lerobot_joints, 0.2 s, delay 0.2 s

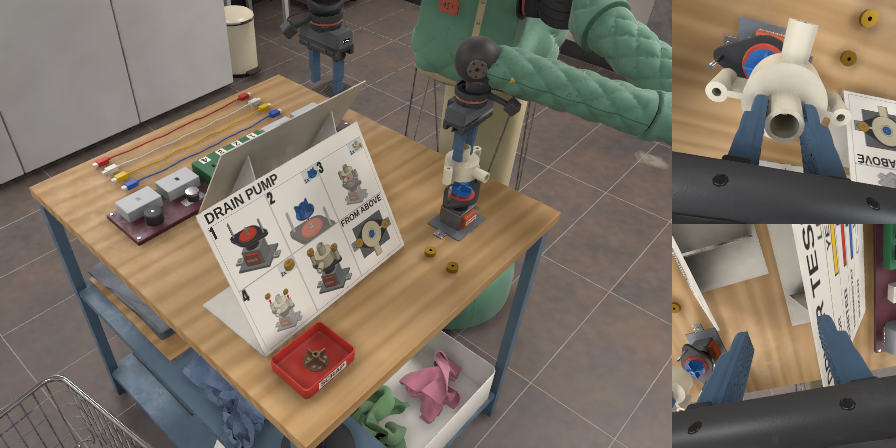R joints 117 31 -105 103 -68 84 -102, 734 -38 332, 0 0 -100, -18 -98 0, 55. L joints 76 56 -66 123 89 -104 147, 641 248 212, 1 0 -100, 99 -16 1, 27. Torso joints 699. Base. Camera 1681 646 948, -62 -43 -65, -57 82 0
{"right_j1.pos": 117.1, "right_j2.pos": 31.0, "right_j3.pos": -105.0, "right_j4.pos": 103.3, "right_j5.pos": -67.9, "right_j6.pos": 84.4, "right_j7.pos": -101.7, "right_grip.pos": 50, "left_j1.pos": 76.2, "left_j2.pos": 55.9, "left_j3.pos": -66.4, "left_j4.pos": 123.3, "left_j5.pos": 89.1, "left_j6.pos": -104.1, "left_j7.pos": 146.5, "left_grip.pos": 25, "t1.pos": 699.1, "forward.pos": 0.0, "left.pos": 0.0, "turn_left.pos": 0.0}

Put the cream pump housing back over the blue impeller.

{"right_j1.pos": 117.3, "right_j2.pos": 31.0, "right_j3.pos": -104.8, "right_j4.pos": 103.0, "right_j5.pos": -67.6, "right_j6.pos": 84.7, "right_j7.pos": -101.9, "right_grip.pos": 50, "left_j1.pos": 75.5, "left_j2.pos": 57.7, "left_j3.pos": -67.2, "left_j4.pos": 126.4, "left_j5.pos": 89.5, "left_j6.pos": -102.8, "left_j7.pos": 147.8, "left_grip.pos": 0, "t1.pos": 693.4, "forward.pos": -0.1, "left.pos": 0.0, "turn_left.pos": 0.0}
